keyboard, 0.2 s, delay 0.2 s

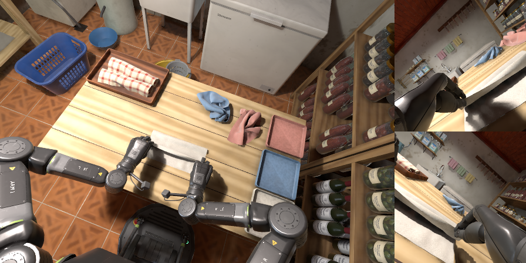R 85 811 185, 16 83 53, 23 -56 80, 0, tips 15 41 126, 21 48 125, 3 51 127, -13 47 122, -28 49 109. L -131 811 265, 22 83 52, -33 56 -76, 0, tips 15 -40 126, 21 -54 127, 4 -52 126, -12 -47 122, -28 -49 109. Base. Camera 858, 9 92 38, 100 -9 0

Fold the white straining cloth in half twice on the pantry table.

R> a1 f5 s6 L> a1 f5 s5
